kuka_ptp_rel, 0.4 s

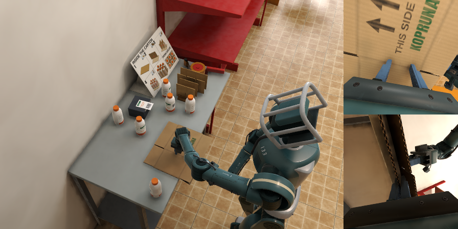R joints 19 8 -84 61 -89 -88 36, 438 -44 850, 95 -9 31, -31 2 95, 3. L joints 80 -4 -109 51 -86 69 -36, 531 -30 884, 1 0 -100, -100 3 -1, 48. Torso joints 480. Base. Camera 194 862 2432, 25 -57 -78, -92 -39 -1

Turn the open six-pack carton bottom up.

R: PTP_REL {A1 -0.45, A2 1.22, A3 0.72, A4 3.84, A5 1.63, A6 1.40, A7 -2.79}
R: GRIP(0.0)
L: PTP_REL {A1 2.20, A2 3.89, A3 0.12, A4 6.55, A5 -0.02, A6 0.73, A7 0.50}
L: GRIP(39.3)
